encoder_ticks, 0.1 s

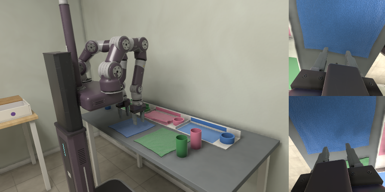R joints -9 34 48 119 0 -21 -79, 246 -159 62, 0 0 -100, 100 -2 0, 50. L joints -42 39 40 110 1 -9 -52, 252 19 57, 1 0 -100, -100 4 -1, 50. Torso joints 788. Base. Camera -488 -1132 593, 61 74 -28, 76 -65 -7
1943,2434,2591,3401,2048,1814,1144,50,1574,2489,2499,3305,2062,1943,1459,50,788,0,0,2048

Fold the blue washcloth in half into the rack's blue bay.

1942,2433,2595,3404,2041,1810,1151,50,1573,2488,2502,3308,2050,1940,1470,50,788,0,0,2048
